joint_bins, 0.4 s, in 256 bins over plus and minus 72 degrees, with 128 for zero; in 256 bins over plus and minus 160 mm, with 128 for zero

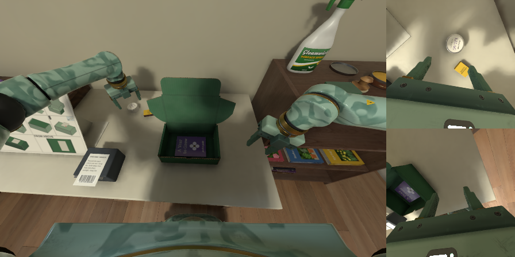R joints 103 68 -106 133 -117 80 64, 371 -232 909, 2 21 -98, -38 -90 -20, 60. L joints 89 39 -87 71 101 -94 -81, 629 311 881, 17 11 -98, 61 -79 2, 89. Torso joints 289. Base. Head 0 54. Camera 159 0 1315, 58 0 -81, 0 -100 0

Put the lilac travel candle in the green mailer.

128 128 128 128 128 128 128 140 121 116 133 99 118 143 92 207 128 128 128 128 128 128
